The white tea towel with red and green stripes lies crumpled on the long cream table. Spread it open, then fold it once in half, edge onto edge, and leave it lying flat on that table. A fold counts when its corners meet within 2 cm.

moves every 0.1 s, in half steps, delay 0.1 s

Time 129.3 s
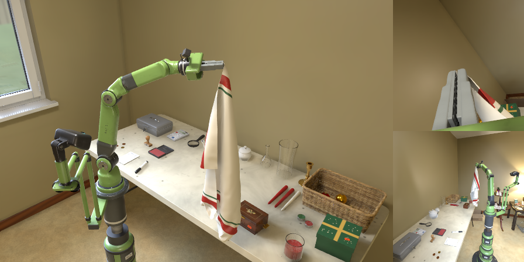C527 R527584541597488478484539409002

R493504504499482502500
R490500506500478500500
R488500507501472498500
R487500511501466498500
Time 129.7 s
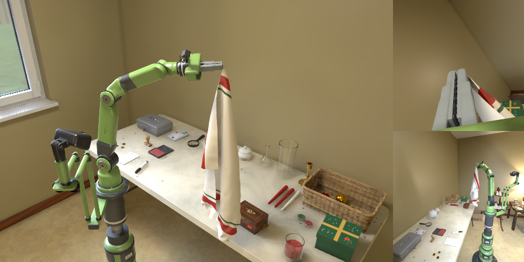C527 R526585542599489487492539408002

R484498512499462498500
R484498512499460498500
R482498512499460498500
R482500512498460499500
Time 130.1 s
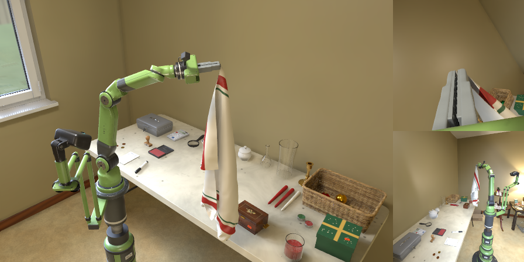C527 R523585544599488511515539409002

R480500511498460499500
R481502510500460500500
R480502511500458500500
R482502512500458500500
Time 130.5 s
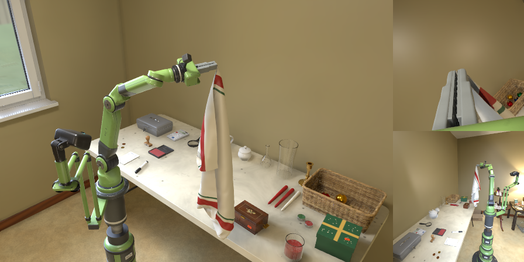C527 R519585546591488541542539418002

R481502510500460500500
R481500510501462498500
R483502508500470500500
R493504504500482500500
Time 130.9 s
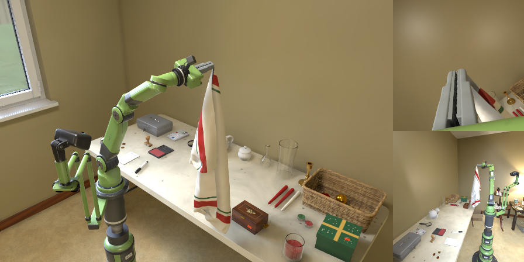C527 R515585548577488563562538432002

R497502503
hold
hold
hold
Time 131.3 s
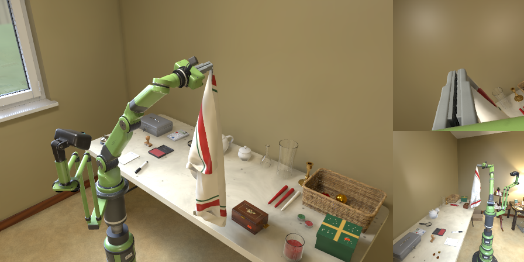C527 R515585549574488567565538435002

hold
hold
hold
hold
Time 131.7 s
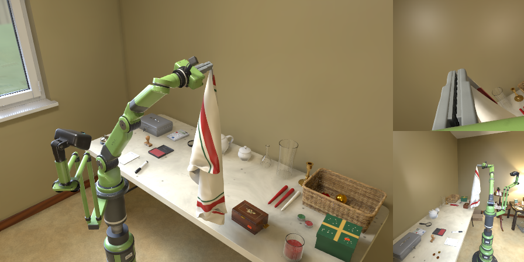C527 R515585549574488567565538435002

hold
hold
hold
hold
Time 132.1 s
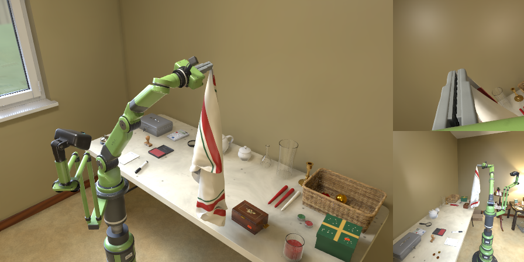C527 R515585549574488567565538435002

hold
hold
hold
hold
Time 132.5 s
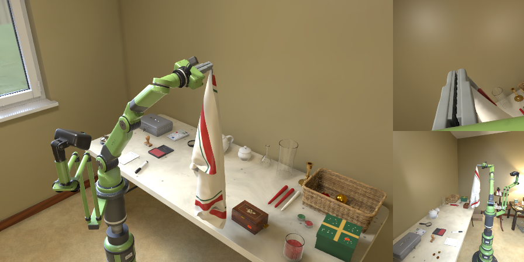C527 R515585549574488567565538435002

hold
hold
hold
hold
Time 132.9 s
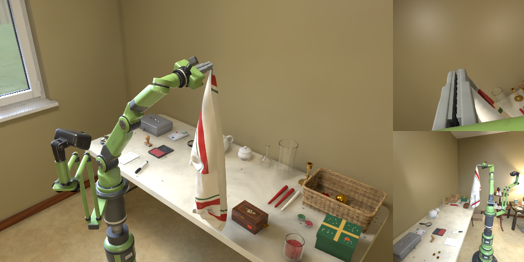C527 R515585549574488567565538435002

hold
hold
hold
hold
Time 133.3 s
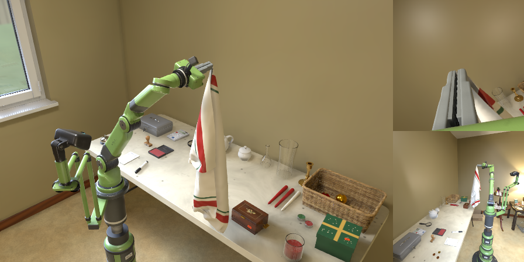C527 R515585549574488567565538435002

hold
hold
hold
hold
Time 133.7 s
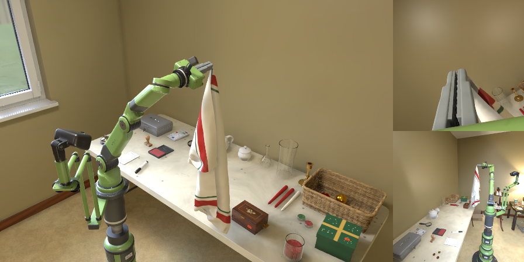C527 R515585549574488567565538435002

hold
hold
hold
hold
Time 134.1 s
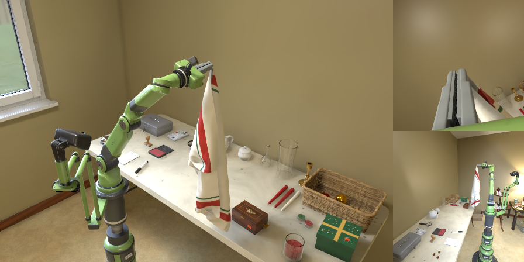C527 R515585549574488567565538435002

hold
hold
hold
hold
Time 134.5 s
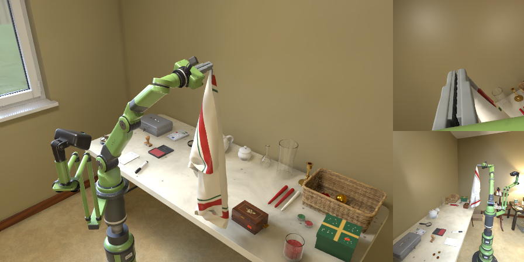C527 R515585549574488567565538435002

hold
hold
hold
hold
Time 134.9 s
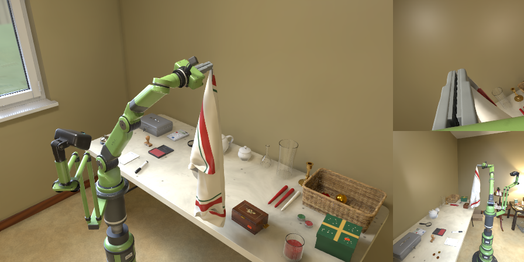C527 R515585549574488567565538435002

hold
hold
hold
R500520523495496503500
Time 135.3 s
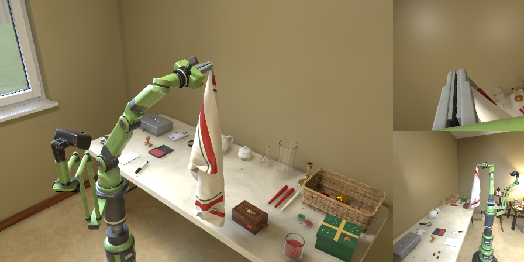C527 R515585549574488567565538435002

R500542548490492508500
R501556568484490512500
R505564569482492514500
R506568574480494513500
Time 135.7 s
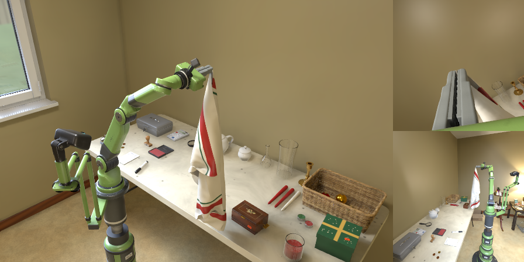C527 R515593558571497571566537435002

R507572574479496515500
R509572575477498517500
R512572573477500517500
R509572575477500517500
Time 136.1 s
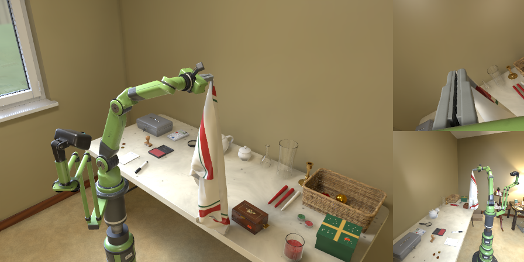C527 R517607573569514571564534431002

R506574574479500517500
R503578577478500519500
R500584581477500523500
R494588585477502525500
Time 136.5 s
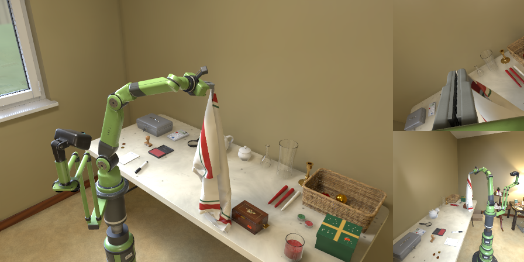C527 R518623588566533568560531426002

R490590586478502527500
R486590585478502527500
R485592583478502527500
R484592585478502527500
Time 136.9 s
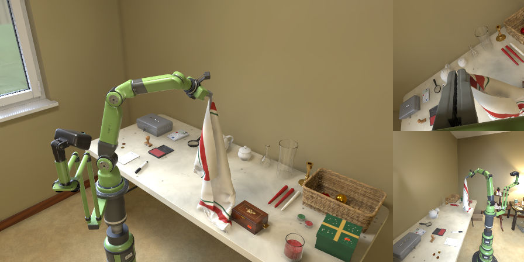C527 R516641605559554560553530421002

R485590583478504527500
R484590585478504527500
R484584578481502526500
R489554549488502515500
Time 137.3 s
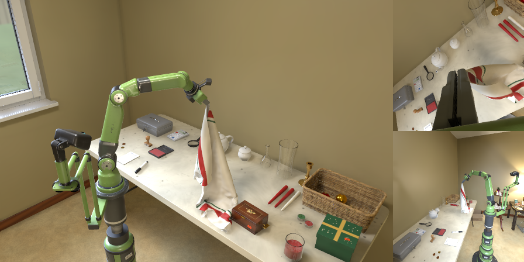C527 R513659622548572549546527415002

R497522520494500507500
hold
hold
hold
